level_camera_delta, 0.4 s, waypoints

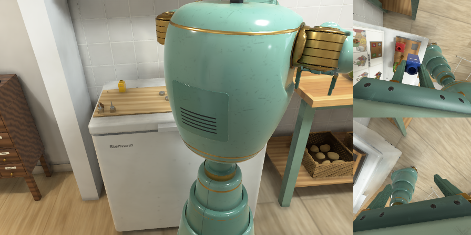R 518 474 952, 0 100 0, 81 0 -58, 110. L 374 413 1201, -1 100 0, 6 0 -100, 33. Base. Camera 673, -2 52 85, 100 4 0

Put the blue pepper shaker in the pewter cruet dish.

R500500500500500500500 L508592485499499499467 B500500500
